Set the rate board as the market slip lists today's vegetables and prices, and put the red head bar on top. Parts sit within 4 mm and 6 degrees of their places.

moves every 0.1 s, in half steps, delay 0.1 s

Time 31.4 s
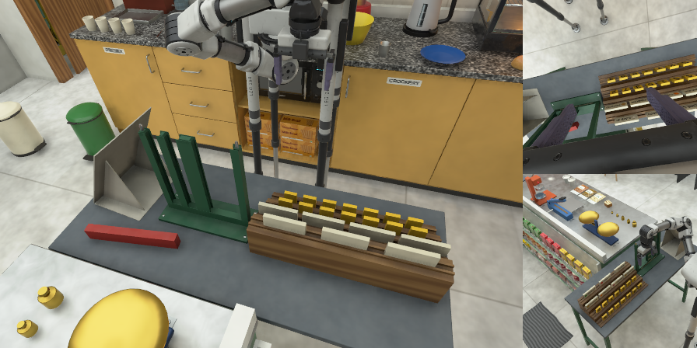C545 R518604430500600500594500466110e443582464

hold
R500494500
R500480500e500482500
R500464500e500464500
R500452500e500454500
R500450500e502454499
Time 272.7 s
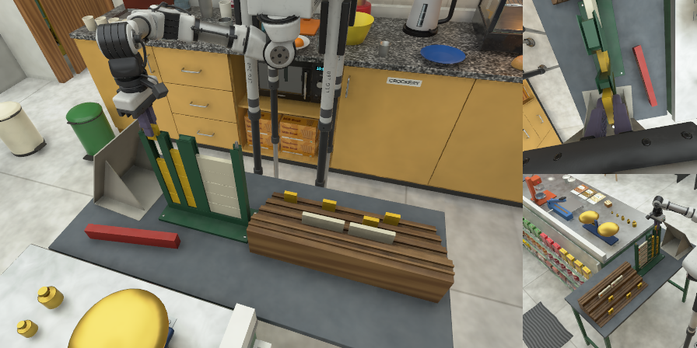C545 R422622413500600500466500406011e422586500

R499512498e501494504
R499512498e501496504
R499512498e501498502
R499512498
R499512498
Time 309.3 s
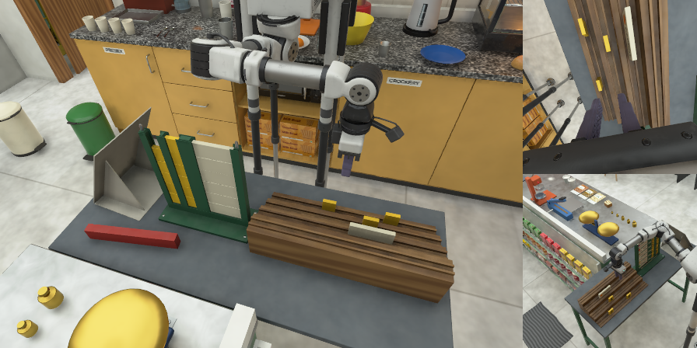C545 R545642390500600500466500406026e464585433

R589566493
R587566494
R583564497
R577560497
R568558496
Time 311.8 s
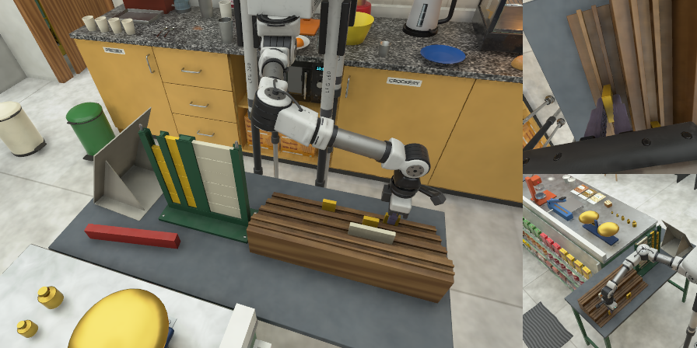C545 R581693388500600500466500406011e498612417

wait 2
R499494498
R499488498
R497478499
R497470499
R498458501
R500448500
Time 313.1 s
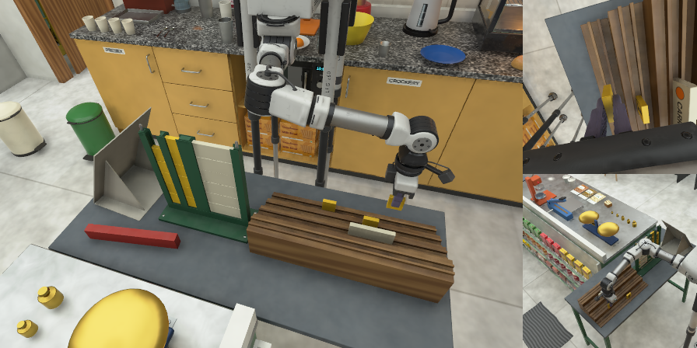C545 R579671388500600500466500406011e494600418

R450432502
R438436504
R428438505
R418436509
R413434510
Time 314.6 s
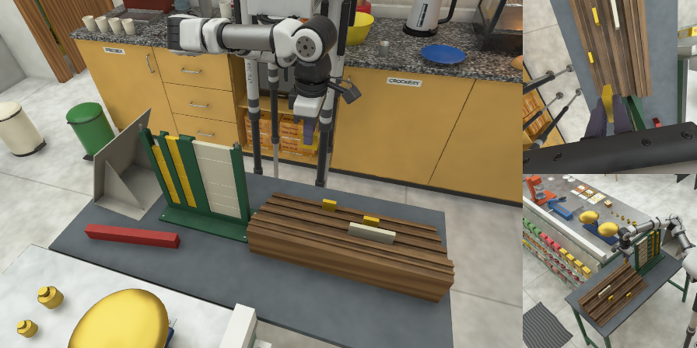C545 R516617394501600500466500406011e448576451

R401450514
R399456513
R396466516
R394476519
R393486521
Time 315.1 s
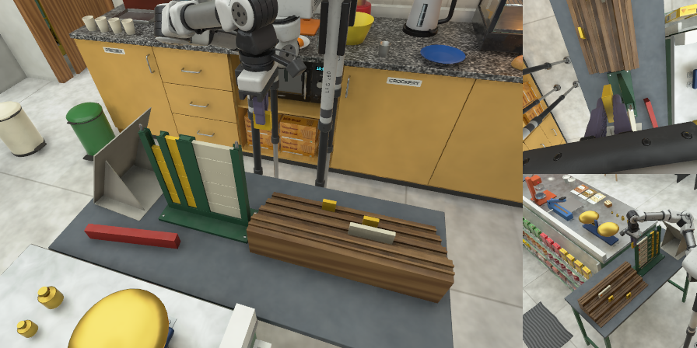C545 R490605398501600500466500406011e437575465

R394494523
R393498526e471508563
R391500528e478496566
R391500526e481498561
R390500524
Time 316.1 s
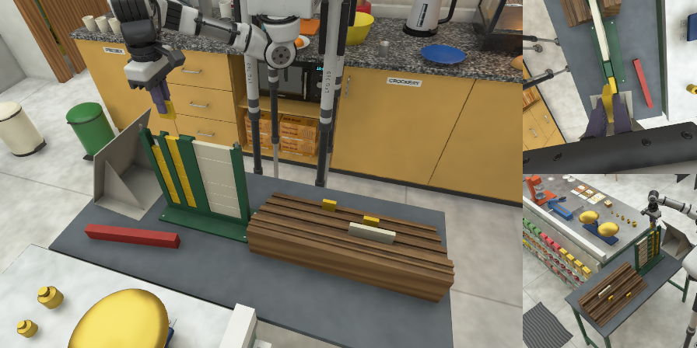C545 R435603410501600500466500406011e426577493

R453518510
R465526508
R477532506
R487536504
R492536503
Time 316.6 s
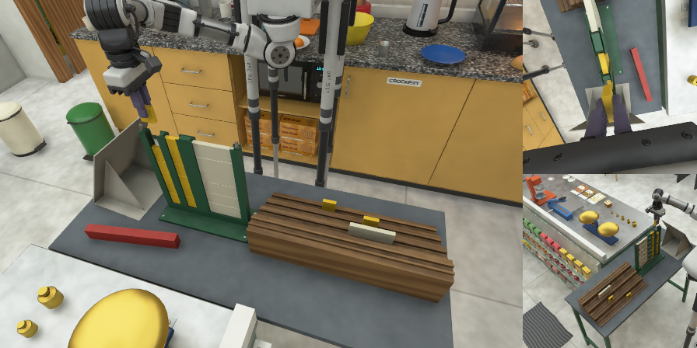C545 R423608412500600500466500406011e424581497

R496526501
R500518500
hold
hold
hold
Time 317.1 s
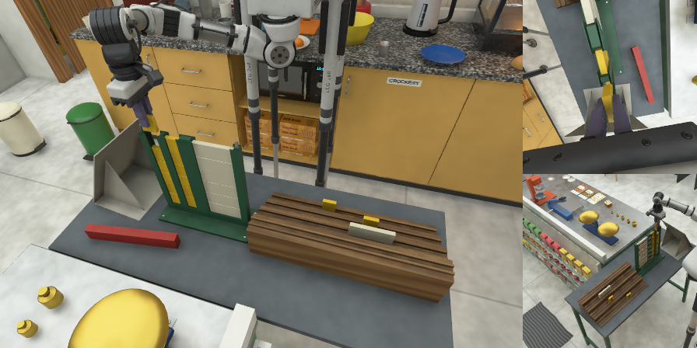C545 R422614413500600500466500406011e423584499

R500502500
R503508501
R501512502
R500512500
R500512500
R500512500
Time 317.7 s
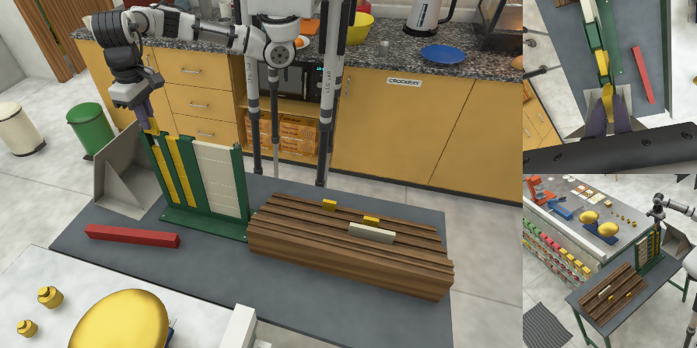C545 R422616413500600500466500406011e422585499

R498512501
R498512501
R500512500
R500512500
R500512500
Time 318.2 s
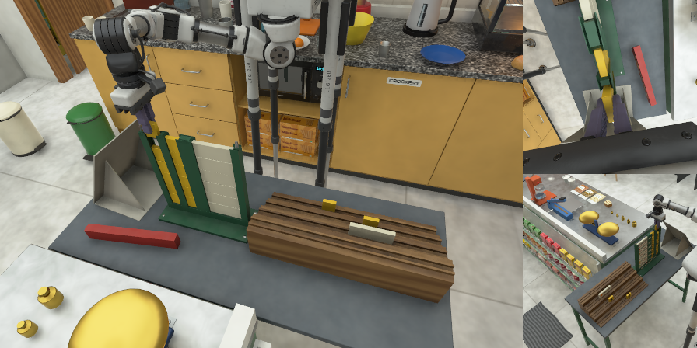C545 R422619413500600500466500406011e422587500

R500512500
R500512500
R500512500
R502512499e501494504
R502512499e503488503
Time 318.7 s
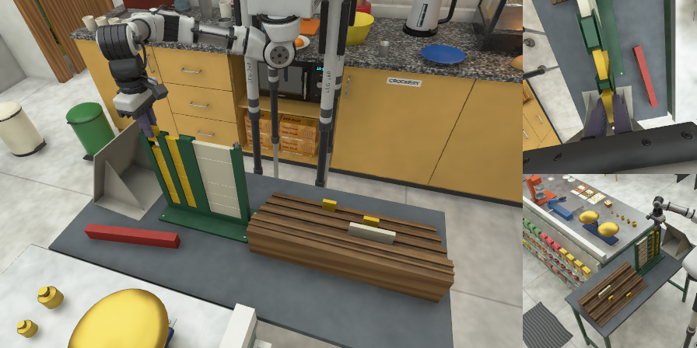C545 R422623413500600500466500406011e421588500

R500512500e503492508
R500512500e501496504
R500512500e501494504
R499510498e501496502
R500512500
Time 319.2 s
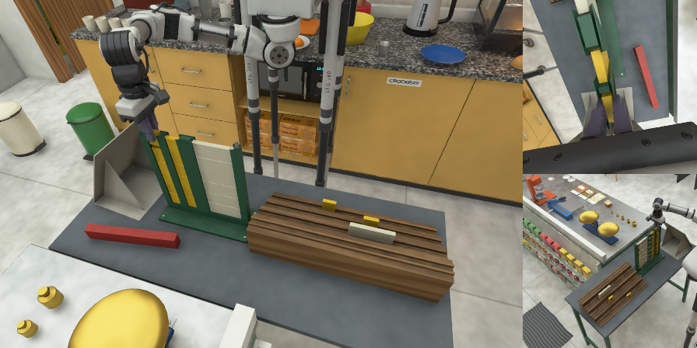C545 R422626413500600500466500406011e422586501

R499512498
R499512498
hold
hold
hold
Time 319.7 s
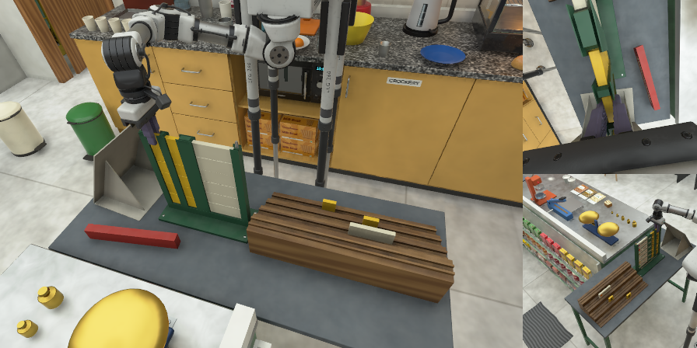C545 R422629413500600500466500406011e422587502

R499500498500500500515
hold
hold
hold
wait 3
R500492500
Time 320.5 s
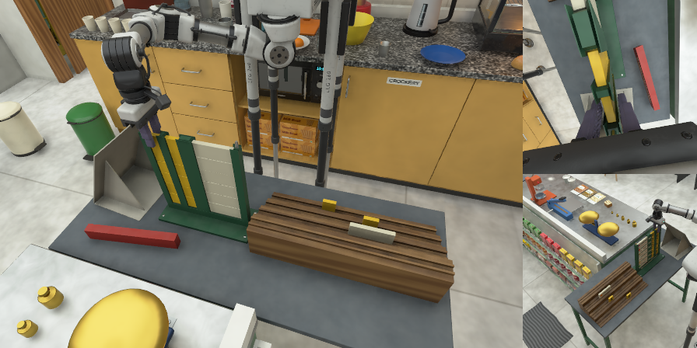C545 R422629413500600500466500406026e422587501

R500484500
R500470500
R502460499
R503454501
R500456500
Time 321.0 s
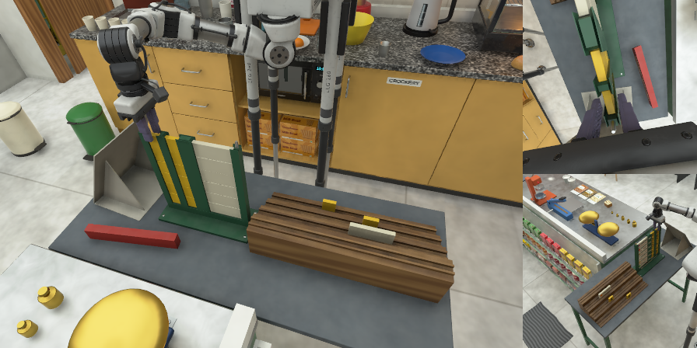C545 R422623413500600500466500406026e423584501

R500466500
R500480500
R498492501
hold
hold
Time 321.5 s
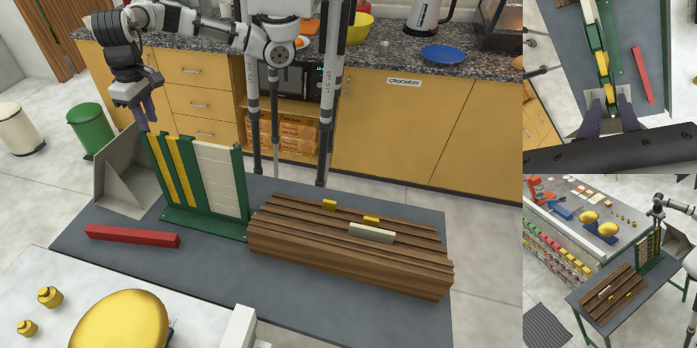C545 R422615413500600500466500406026e424581500

R500500500500500500520
R499498496
R497496492499500498500
R496494487498498494500
R494490481497498492500
R487490473497498491500
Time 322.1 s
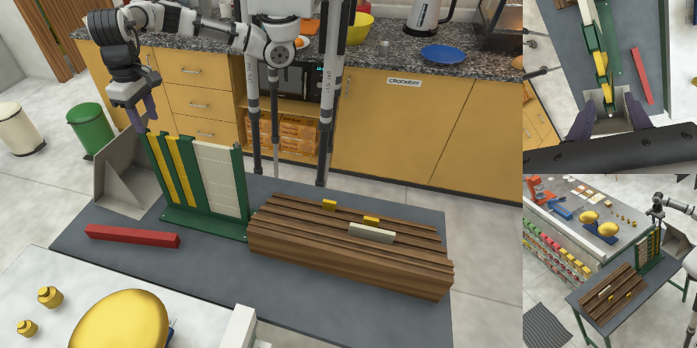C545 R422614411502600499467500406046e424581498

R480490467496496489500
R475494462495496485500
R471498459495496485500
R468502462495496485500
R470504468496496487500
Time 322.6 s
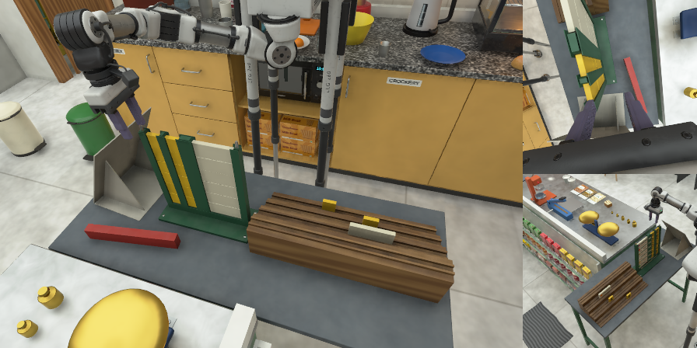C545 R416612402514599496470500405046e424584488

R475504475497496491500
R480504479497496492500
R487504486496498495500
R493504492
R497502497
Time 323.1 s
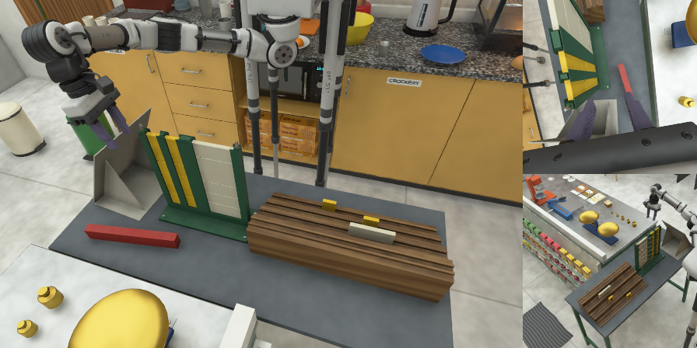C545 R410613396524597494473500404046e426587479

R499500498500500500500
R500500500
hold
hold
hold
R502500499 B500499500
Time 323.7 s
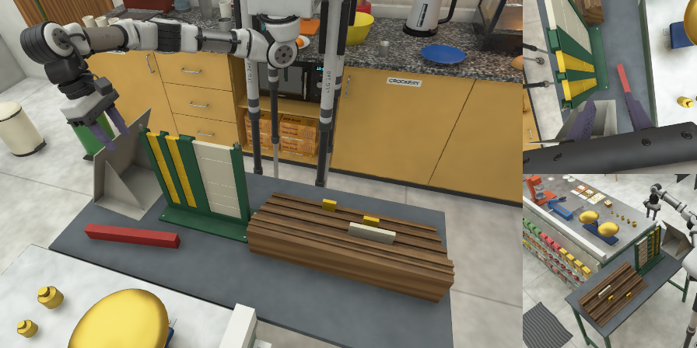C545 R410614395524597493473500404046e426587479

R504500499 B500498500
R506500500 B501497500
R506500500 B501497500
R508500499 B501496500
R510500499 B501495500
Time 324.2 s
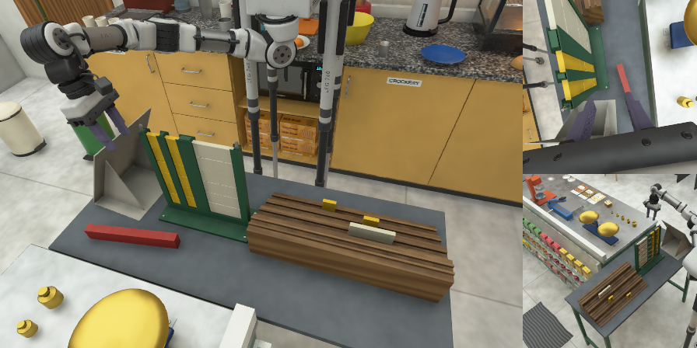C545 R410614395524597493473500404046e425587480

R510500499 B501495500
R512500498 B501494500
R516500497 B502493500
R516500499 B502492500
R515500499 B502492500
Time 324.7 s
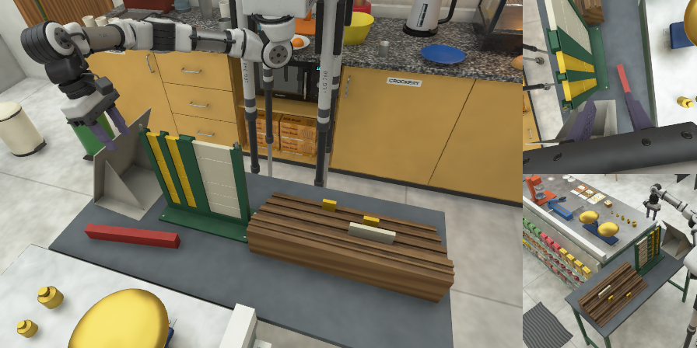C545 R410613395524597493473500404046e422587481

R516500499 B502491500
R518498498 B502491500
R520500495 B502490500
R520500497 B502490500
R522500497 B503489500
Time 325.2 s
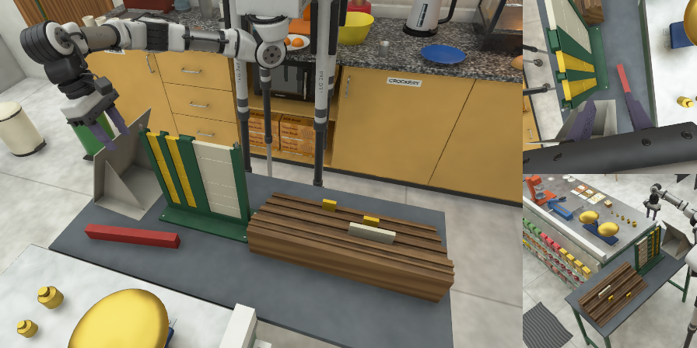C545 R410613395524597493473500404046e416587482

R525500498 B503488500
R526500495 B503487500
R525500498 B503487500
R527500497 B503487500
R528500497 B503486500
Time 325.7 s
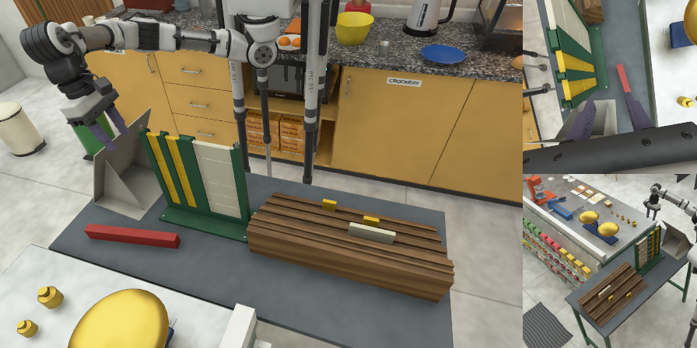C545 R410613396524597493473500404046e410587483

R530500496 B503486500
R528500497 B503485500
R530500496 B503485501
R530500496 B503485501
R532500495 B504484500
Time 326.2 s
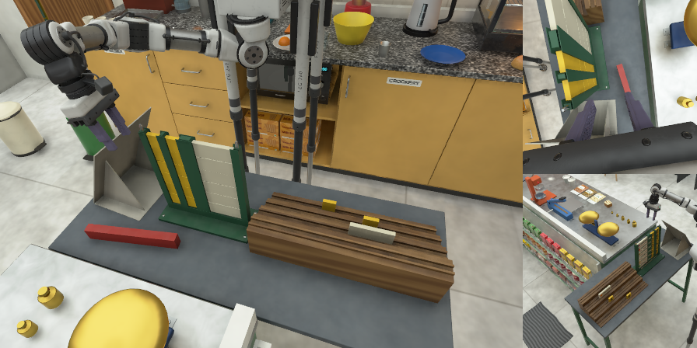C545 R410613395524597493473500404046e402587484

R532500495 B504484500
R532500495 B504484500
R533500497 B504483500
R535500497 B504483500
R532500495 B504483500
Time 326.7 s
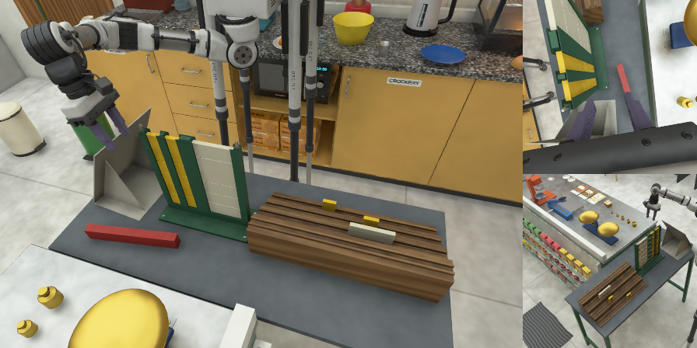C545 R410613395523597493473500404046e394586485

R534500495 B503483500
R537500496 B504483500
R537500496 B504483500
R534500495 B504482500
R536500494 B504482500
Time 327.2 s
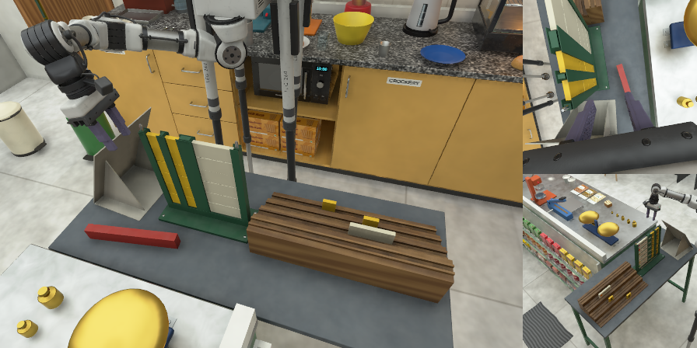C545 R410614395524597493473500404046e385586484

R535498497 B504482500
R535500497 B504483500
R537500496 B504483500
R537500496 B504483500
R535500497e508490491 B504482500
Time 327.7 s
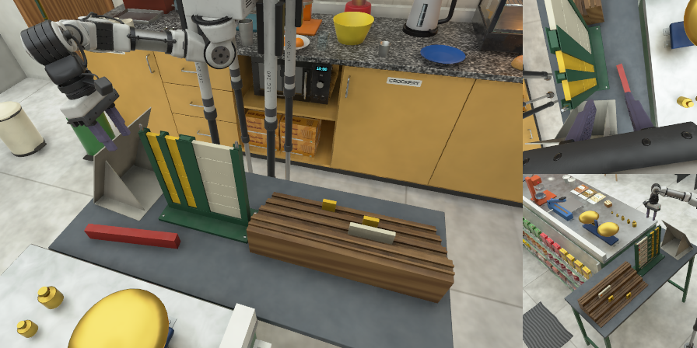C545 R410614395524597493473500404046e377585483

R532500495e508490491 B504482500
R532500495e507492489 B504483500
R534500495 B503484500
R535500497 B503484501
R533500497 B504484501
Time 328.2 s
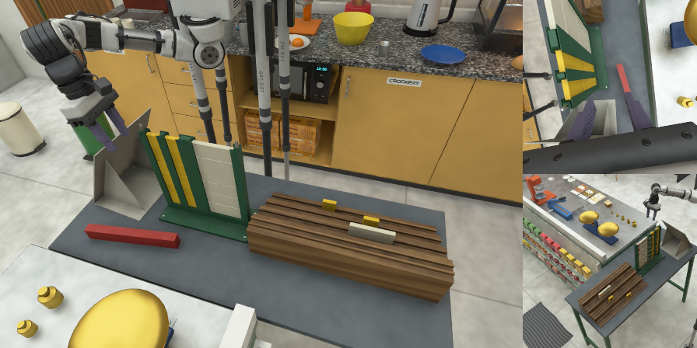C545 R410614395524597493473500404046e369583482

R530500496 B504484500
R530500496 B504484500
R532500495 B503484500
R530498496 B503485500
R528500497 B503486500
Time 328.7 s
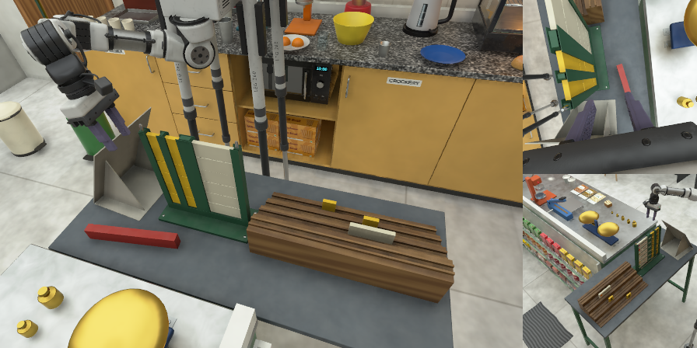C545 R410614395524597493473500404046e363582479

R528500497 B503486500
R528500497 B503486500
R525500498 B503487500
R525500498 B503488500
R524500496 B503488500
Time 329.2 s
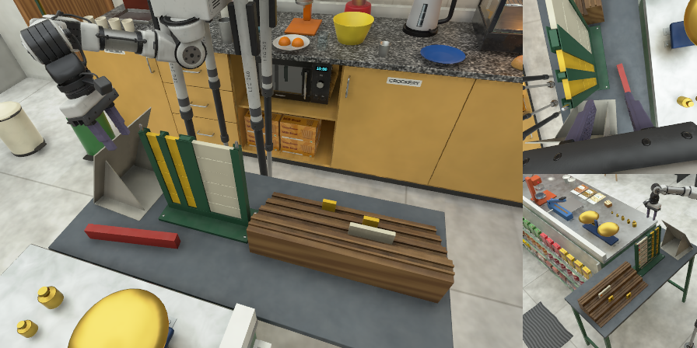C545 R410613396524597493473500404046e357581478

R524500496 B503488500
R520500497 B502489500
R520500497 B502490500
R520500497 B502490500
R520500497 B502491500
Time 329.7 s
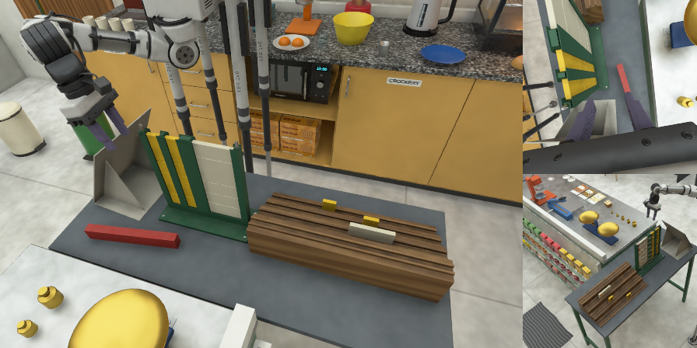C545 R410613396524597493473500404046e353580476

R516500499 B502492500
R515500499 B502492500
R515500499 B502493500
R512500498 B502494500
R512500498 B501494500
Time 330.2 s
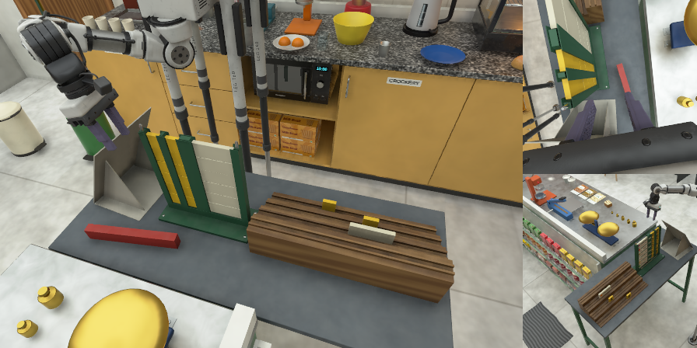C545 R409613396524597493473500404046e350579474

R512500498 B501495500
R508500499 B501496500
R506500498 B501496500
R506502498
B500498500
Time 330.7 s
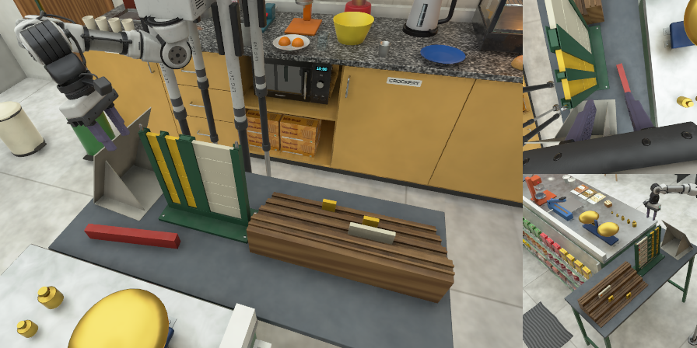C545 R409614395524597493473500404046e348579473

R504500501
hold
hold
hold
R497502497
R494506494499500498500
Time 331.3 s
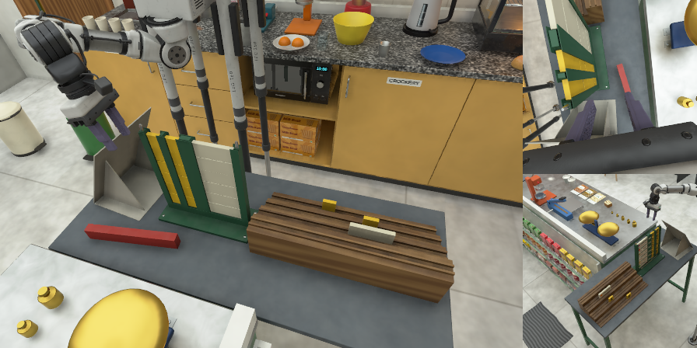C545 R410614396524597493473500404046e348579473

R485512488498498494500
R479518482497498492500
R473522475499498492500
R469528470499498490500
R462534462497496486500
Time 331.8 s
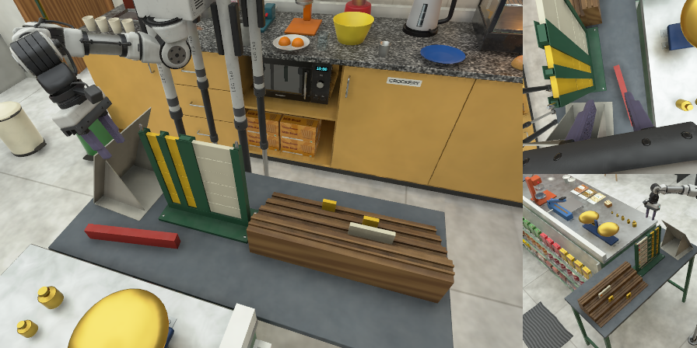C545 R405617392528596493474500403046e346584472

R456542456495496485500
R456546458495496485500
R463548464495496485500
R470552472497496484500
R475560481497496486500
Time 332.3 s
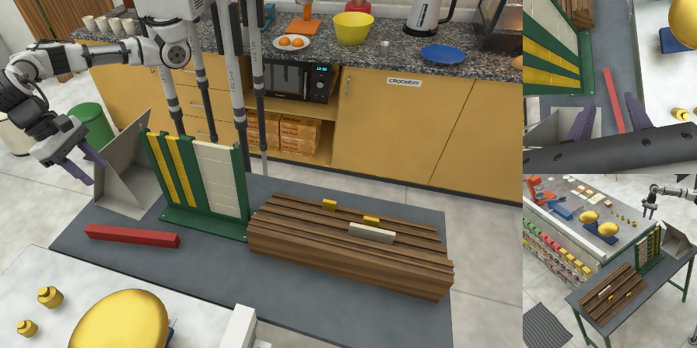C545 R395628382541591491478500402046e343597470

R482568489496496487500
R486574496495496485500
R489578499497498486500
R494580500499498490500
R496582501
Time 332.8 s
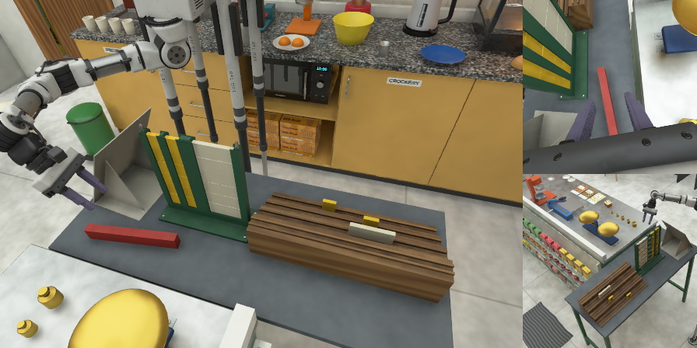C545 R390646379554584490481500402046e340613472

R495584504
R495584510
R499580515
R503572520
R504564524
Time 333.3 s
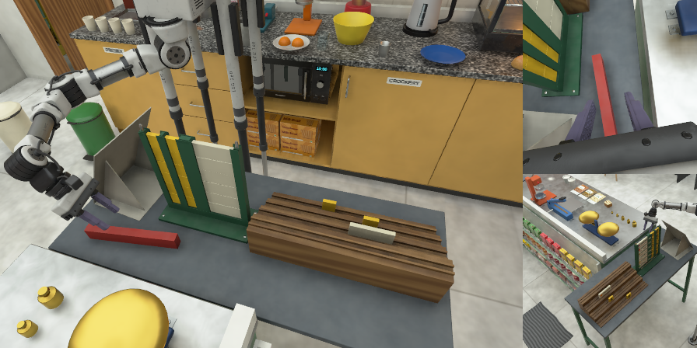C545 R389668381556583490482500402046e339625475

R505552521
R506544517
R506536511
R503532508
R501530504
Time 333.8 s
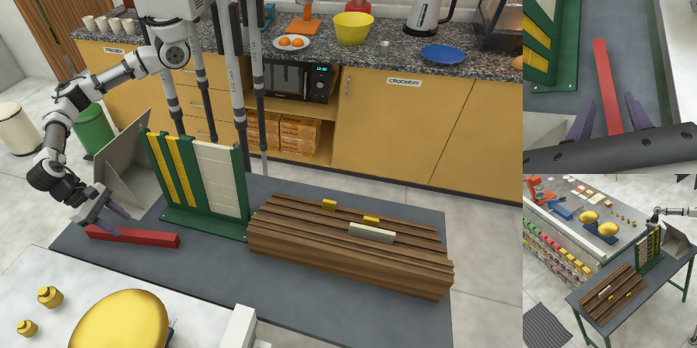C545 R391682386555583490482500402046e338632480

R501532502
R501532502
R500530500
R500530500
R503530501
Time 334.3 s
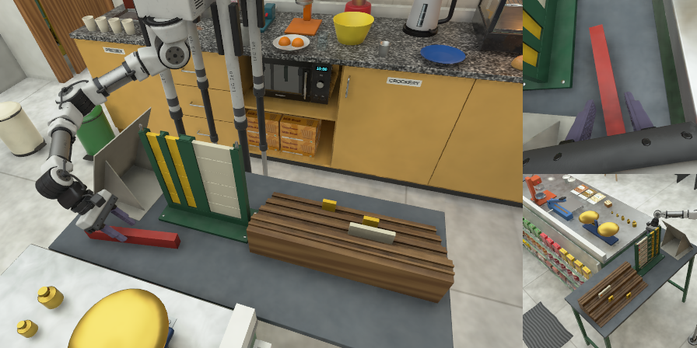C545 R391690386555583490482500402046e339636480

R500524500
R500516500
hold
hold
R500500500500500500460
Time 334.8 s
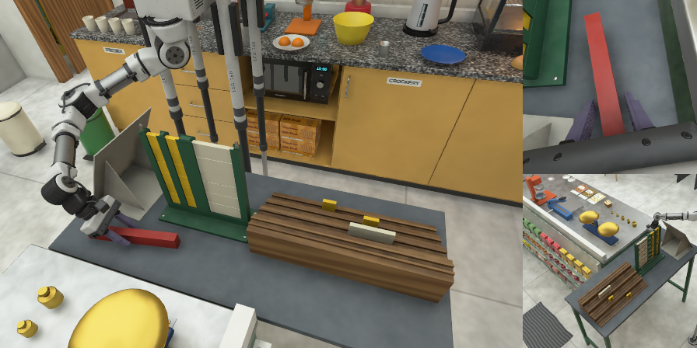C545 R391696386555583490482500402046e340639480

R500500500500500500460
R500500500500500500460
hold
hold
R500500500500500500465
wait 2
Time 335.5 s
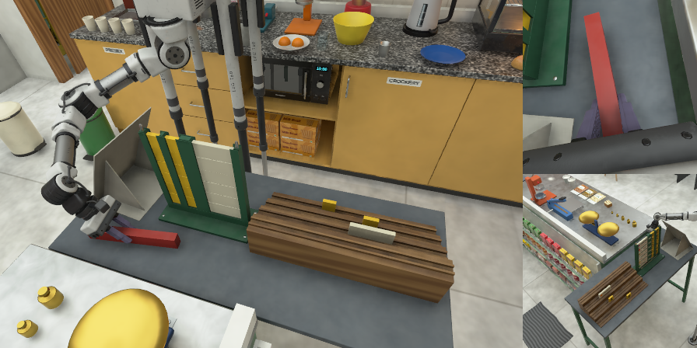C545 R391696386555583490482500402026e340639480

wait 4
R500496500
R500490500
R499480498
R499470498
R498460494
R497450491
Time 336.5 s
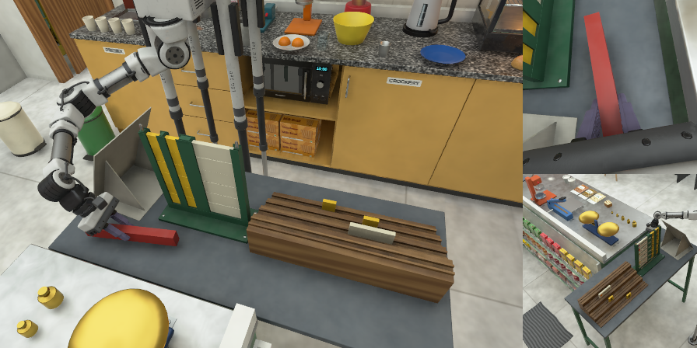C545 R391691386555583490482500402026e339637480

R495440485
R493432479
R492424477
R493420479
R496416482
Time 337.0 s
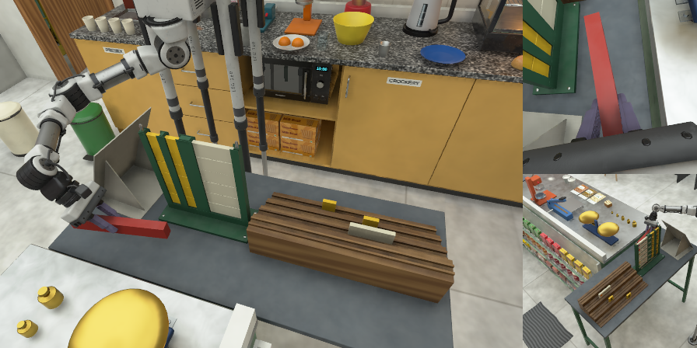C545 R389674381555583490482500402026e339629476

R500414487
R504414492
R507414496
R507414496
R508414497
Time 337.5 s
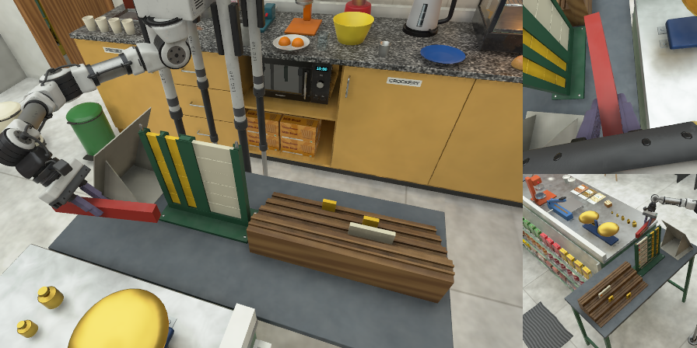C545 R390651379555583490482500402026e340617472

R513416500499502498500
R518420502
R527422506500504500500
R534422507500506500500
R544426512500506500500e506452500
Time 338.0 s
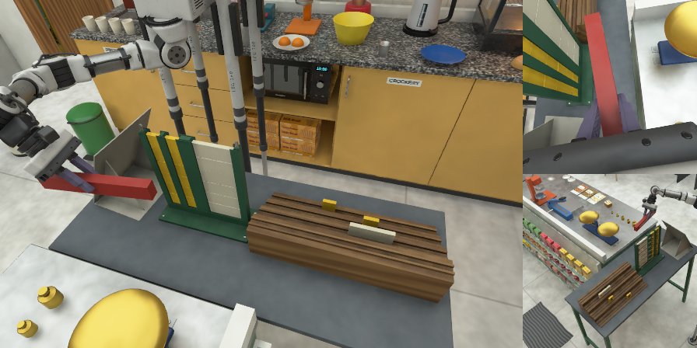C545 R395629379555583489480500402026e341606471

R551428514500506500500
R554434516500506500500
R556440517499506498500
R560444522499506498500
R561448526500506500500
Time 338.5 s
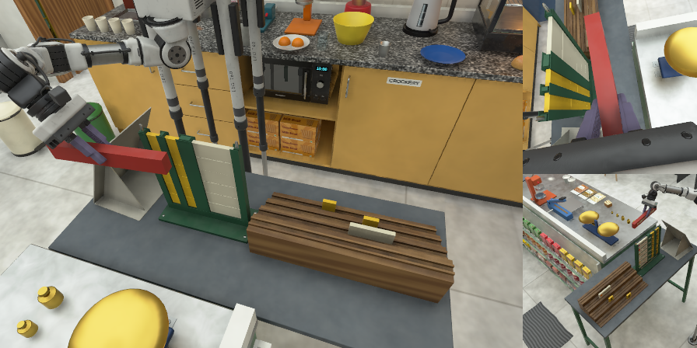C545 R409612383554583485474500403026e344595470

R563456529500506500500
R565466531500506500500
R567478536499506498500
R569488542499506498500
R565494543
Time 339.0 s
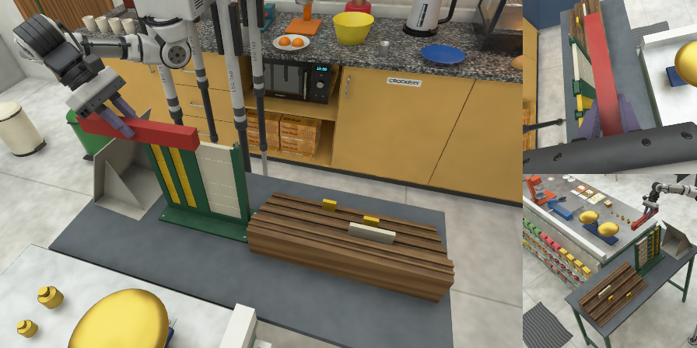C545 R426603392553583482468500405026e346586471

R563498542500502500500
R556500536
R549500532
R540504525
R532510519
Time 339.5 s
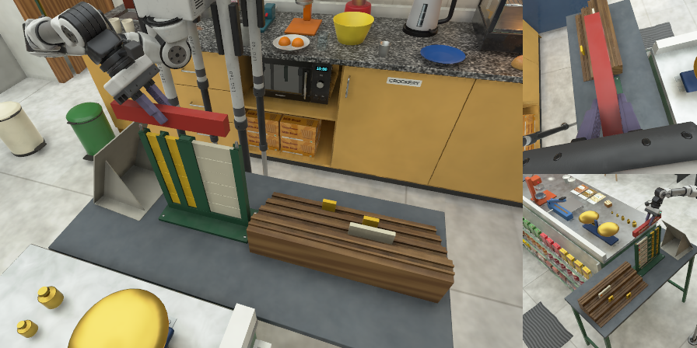C545 R441603402553583481466499406026e347582472

R522518514
R515522512
R508524506
R503524501e497502503
R500520500
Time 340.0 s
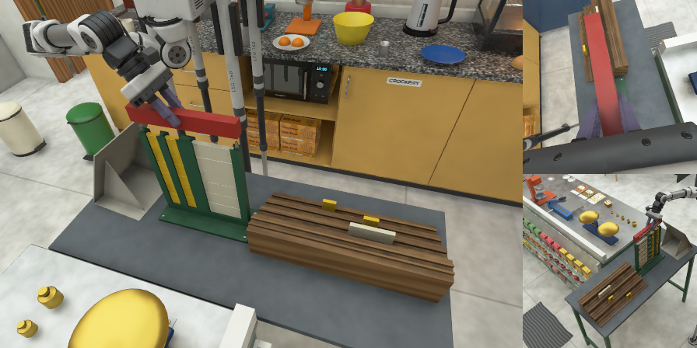C545 R446608404553583481467500406026e347582471

R501512502
R500504500
R500500500
R500500500
hold
hold
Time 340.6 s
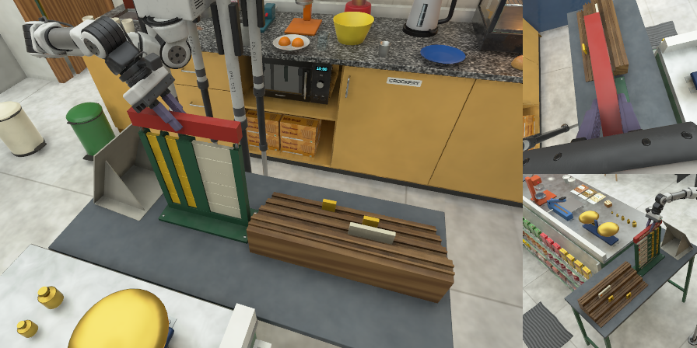C545 R446611405553583481467500406026e347582472

R498502501500502500500
R499506503
R499508503
R500506500
R500506500
R500506500
